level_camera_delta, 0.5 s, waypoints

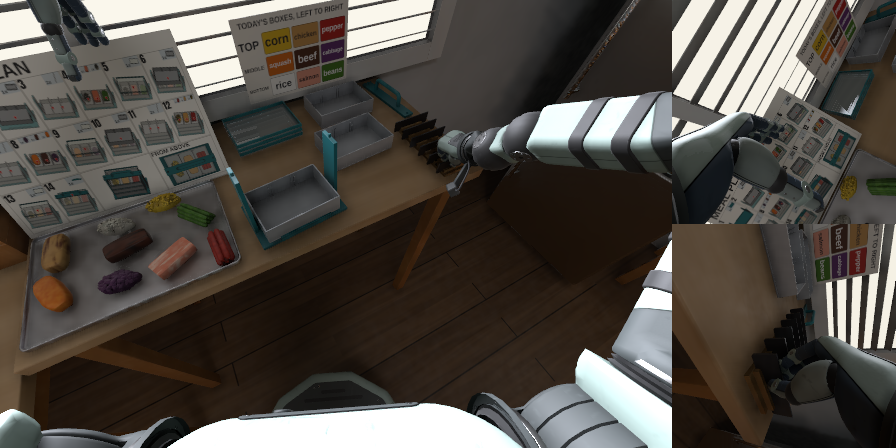R 276 469 505, 37 88 31, -50 -10 86, 0, tips 13 33 104, 19 45 105, 5 45 105, -8 34 54. L -330 178 396, 0 100 -1, 16 -1 -99, 81, tips 13 10 103, 18 -89 104, 3 -89 105, -11 -90 102. Base. Head -4 55. Camera 502, 0 82 57, 100 0 0

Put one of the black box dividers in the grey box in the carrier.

R497454499500500500501t502511496i499495498m500495498r500500496 L499500500500499501500 B500500500
